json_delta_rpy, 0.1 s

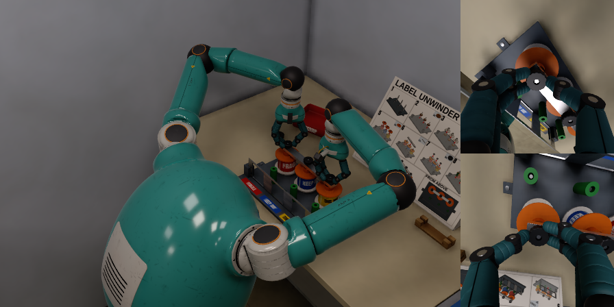R 458 10 973, 0 1 -100, -29 96 1, 18, tips 0 -18 144, 12 15 145, -12 20 146. L 449 212 975, -1 1 -100, 81 -59 -1, 19, tips 0 19 144, 12 -17 146, -12 -16 146. Base. Camera -437 -959 2104, 39 68 -63, 86 -51 -2

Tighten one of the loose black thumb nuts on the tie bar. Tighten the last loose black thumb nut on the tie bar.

{"right": {"rotation": {"roll": 0.0, "pitch": 0.1, "yaw": -12.4}, "grip": 0.03}, "left": {"rotation": {"roll": 0.1, "pitch": 0.0, "yaw": -12.3}, "grip": 0.03, "thumb": {"thumb_x": 0.0, "thumb_y": 1.7, "thumb_z": 1.6}, "index": {"index_x": 0.0, "index_y": -1.6, "index_z": 1.1}, "middle": {"middle_x": 0.0, "middle_y": -1.6, "middle_z": 1.2}}}
